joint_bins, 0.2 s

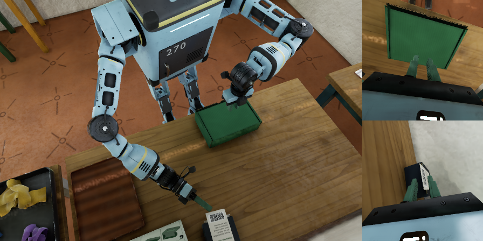R joints 75 43 -105 71 104 32 77, 654 -264 80, 91 38 -15, 18 -5 98, 27. L joints 92 23 -87 110 81 -93 76, 387 50 183, 0 0 -100, 17 98 0, 22. Torso joints 495. Base. Camera 712 -389 999, -42 23 -88, 53 85 -3

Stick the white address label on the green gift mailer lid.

130 118 123 113 123 129 141 55 128 128 128 127 128 128 127 52 128 128 128 128
